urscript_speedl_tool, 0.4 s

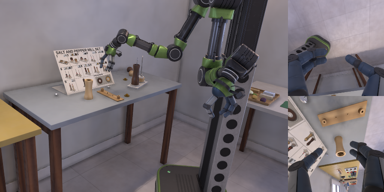R -221 415 1599, -27 93 -25, 62 -2 -78, 69, tips 0 -43 145, 12 43 146, -12 43 147. L 310 373 851, 0 100 0, -87 0 -48, 42, tips 0 30 129, 12 -29 131, -12 -29 131. Base. Camera 605, 3 35 94, 100 -9 0

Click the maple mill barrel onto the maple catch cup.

speedl(in_tool([-0.185, 0.029, 0.133, 0.01, 0.00, 0.00]), a=5) # right
rq_move(114) # right
set_thumb([0.000, 0.000, 0.000]) # right
set_index([0.000, 0.000, 0.000]) # right
set_middle([0.000, 0.000, 0.000]) # right
speedl(in_tool([0.001, 0.000, 0.000, 0.00, 0.00, 0.00]), a=5) # left
rq_move(171) # left
set_thumb([0.000, 0.000, 0.000]) # left
set_index([0.000, 0.000, 0.000]) # left
set_middle([0.000, 0.000, 0.000]) # left
set_base([0.000, 0.000, 0.000])
